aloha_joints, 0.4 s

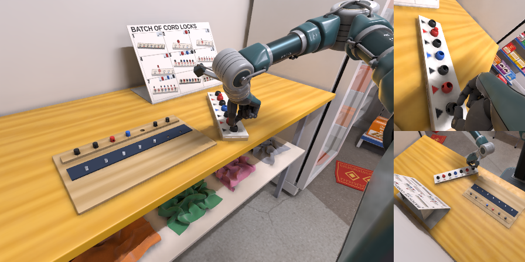R joints 112 51 -118 124 -103 106 -30, 436 -246 40, 0 0 -100, 15 -99 0, 0, tips 17 35 106, 19 52 108, 7 43 70, -10 41 62, -21 39 57. Torso joints 529. Base. Camera 138 249 367, 57 -62 -53, -71 -70 4
[1.955, 0.898, -2.067, 2.168, -1.798, 1.854, -0.520, 0.00, 0.017, 0.035, 0.106, 0.019, 0.052, 0.108, 0.007, 0.043, 0.070, -0.010, 0.041, 0.062, -0.021, 0.039, 0.057, 0.529, 0.000, 0.000, 0.000]

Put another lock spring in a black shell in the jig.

[1.946, 0.900, -2.072, 2.170, -1.808, 1.848, -0.516, 0.00, 0.018, 0.038, 0.105, 0.019, 0.050, 0.108, 0.006, 0.043, 0.070, -0.010, 0.041, 0.062, -0.021, 0.040, 0.056, 0.529, 0.000, 0.000, 0.000]
